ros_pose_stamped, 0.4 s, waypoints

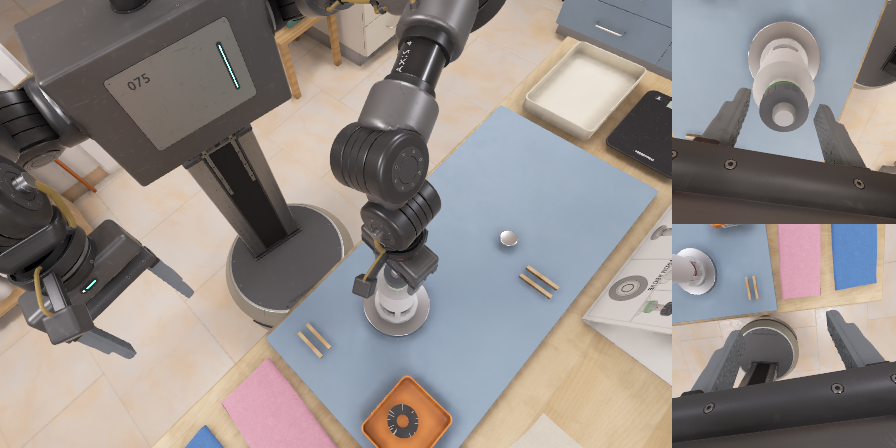R 486 -198 402, 25 7 -96, 26 -97 0, 80. L 562 108 209, 1 -1 -100, -100 -10 0, 64. Base. Camera 736 -43 840, -44 17 -88, 57 81 -12
right_pose: {position: {x: 0.4858, y: -0.1981, z: 0.4019}, orientation: {x: -0.983, y: -0.130, z: -0.131, w: 0.018}}
right_gripper: {position: 0.0800}
left_pose: {position: {x: 0.5622, y: 0.1078, z: 0.2087}, orientation: {x: 0.741, y: -0.672, z: 0.007, w: 0.003}}
left_gripper: {position: 0.0638}
base: {forward: 0.0000, left: 0.0000, turn_left: 0.000}

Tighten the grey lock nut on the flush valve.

right_pose: {position: {x: 0.4858, y: -0.1982, z: 0.4019}, orientation: {x: -0.983, y: -0.130, z: -0.131, w: 0.018}}
left_pose: {position: {x: 0.5621, y: 0.1070, z: 0.2091}, orientation: {x: 0.892, y: -0.452, z: 0.007, w: 0.001}}
base: {forward: -0.0001, left: 0.0000, turn_left: 0.000}
